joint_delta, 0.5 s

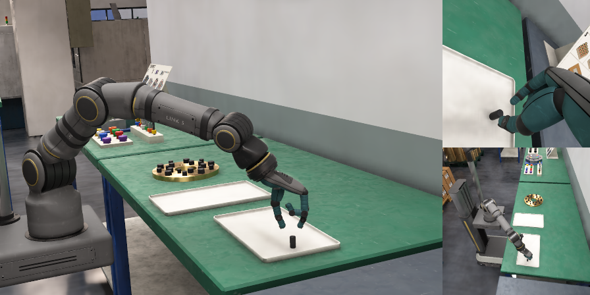R joints 63 44 18 65 3 39 -26, 467 -445 56, 0 0 -100, 87 -49 0, 12, tips 13 22 105, 13 57 106, 5 36 62. Torso joints 476. Base. Camera -62 -1412 441, 37 91 -20, 92 -38 -5

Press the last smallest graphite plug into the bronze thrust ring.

R499500500505500494501501t500500500i500499500m500500500
